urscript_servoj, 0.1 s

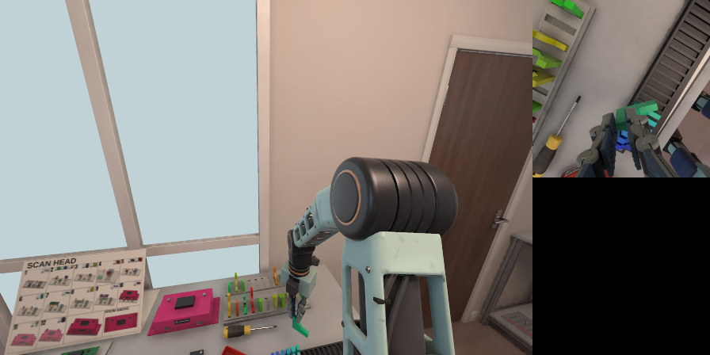R joints 22 19 14 120 -6 41 43, 429 -64 160, 0 0 -100, -72 -69 -1, 13. Torso joints 454. Base. Camera 12 117 758, 94 -18 -28, -19 -98 0
servoj([0.3758, 0.3292, 0.2437, 2.0976, -0.1123, 0.7234, 0.7502])
rq_move(231)
set_torso([0.454])
set_base([0.000, 0.000, 0.0000])

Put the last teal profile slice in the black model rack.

servoj([0.3493, 0.3159, 0.2022, 2.1205, -0.1033, 0.7151, 0.8881])
rq_move(239)
